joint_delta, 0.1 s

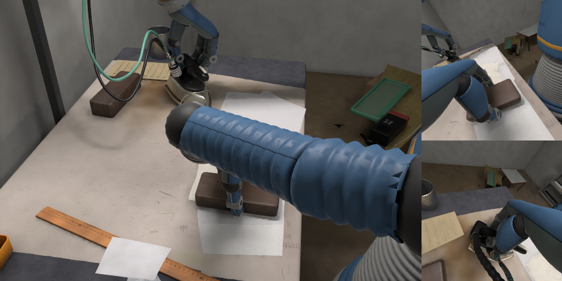R joints 101 3 49 28 -60 -103 161, 844 -264 904, 22 9 -97, -76 -61 -22, 4, tips 31 61 195, 36 94 198, 7 88 199, -22 90 193. L joints 99 46 67 91 -44 -57 -60, 606 191 834, -18 -3 -98, -2 100 -2, 82, tips 27 -20 198, 37 -127 200, 7 -128 199, -22 -129 193. Torso joints 190. Camera 532 898 1497, 16 -79 -60, -98 -19 0

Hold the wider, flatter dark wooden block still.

R524510503524506501508496t496522491i500487495m501489495r500497499 L500501500502499502500485t501463494i500521498m500512498r500505499
